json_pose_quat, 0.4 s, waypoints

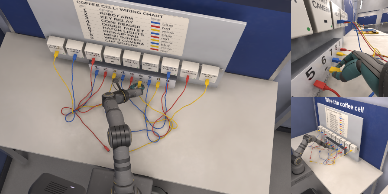R 622 59 57, 77 -3 -64, -2 -100 2, 6, tips 14 26 104, 13 52 105, 6 38 54. Base. Camera -90 -117 1755, 36 7 -93, 20 -98 0
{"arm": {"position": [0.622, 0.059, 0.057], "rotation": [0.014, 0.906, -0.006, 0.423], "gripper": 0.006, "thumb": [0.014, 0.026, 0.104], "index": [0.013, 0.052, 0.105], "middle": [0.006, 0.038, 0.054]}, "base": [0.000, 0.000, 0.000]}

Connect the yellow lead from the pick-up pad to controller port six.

{"arm": {"position": [0.632, 0.060, 0.056], "rotation": [0.004, 0.905, -0.017, 0.424], "gripper": 0.000, "thumb": [0.014, 0.033, 0.102], "index": [0.014, 0.046, 0.103], "middle": [0.006, 0.038, 0.053]}}
